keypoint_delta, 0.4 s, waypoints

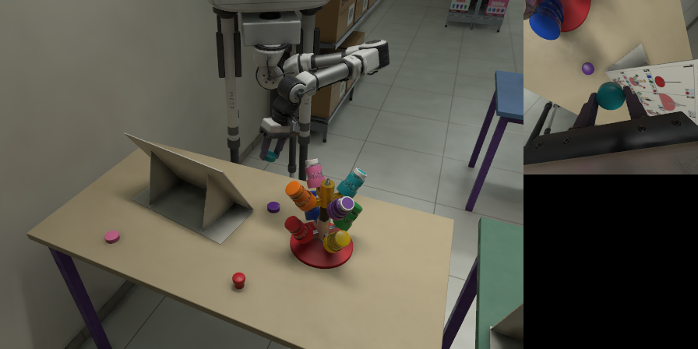R 15 688 1041, -29 95 -11, -76 -30 -57, 45. Base. Camera 926, -1 59 81, 100 2 0

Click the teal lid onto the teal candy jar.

R645443483456490487484484489 B500500500
